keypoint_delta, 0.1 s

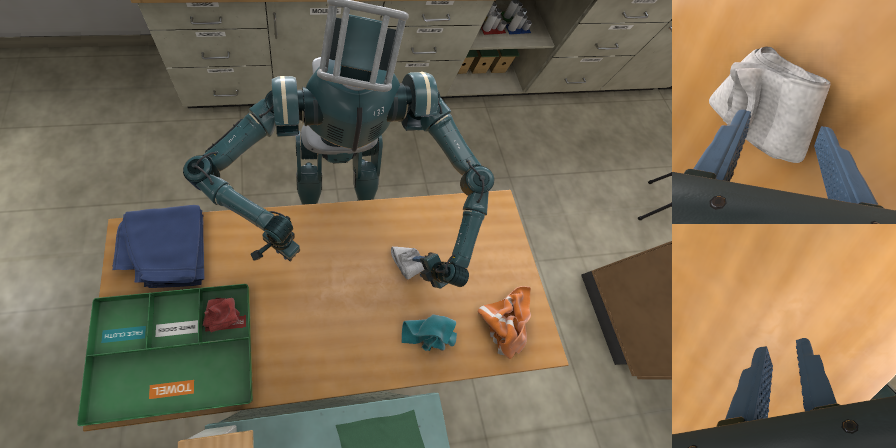R -80 1161 376, 0 100 0, -78 0 62, 22. L 405 1260 368, -24 90 38, 48 44 -76, 56. Base. Camera 1323, 7 92 38, 100 -8 0

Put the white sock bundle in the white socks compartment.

R500500500 L500505499500500500499500500 B500500500
